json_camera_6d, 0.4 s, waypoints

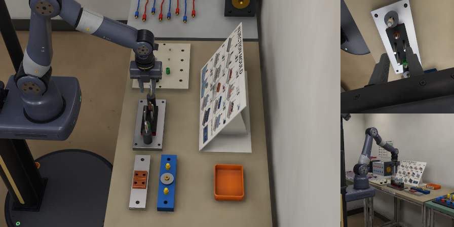R -82 -90 1846, 3 65 76, 100 2 -6, 32. Base. Camera 1523, -4 -64 -77
{"arm": {"position": [-0.082, -0.090, 1.846], "rotation": [0.058, -0.759, 0.648, 0.998, 0.023, -0.062], "gripper": 0.032}, "base": [0.000, 0.000, 0.000]}

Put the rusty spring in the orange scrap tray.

{"arm": {"position": [-0.080, -0.098, 1.852], "rotation": [0.057, -0.764, 0.643, 0.998, 0.020, -0.065], "gripper": 0.032}, "base": [0.000, 0.000, 0.000]}
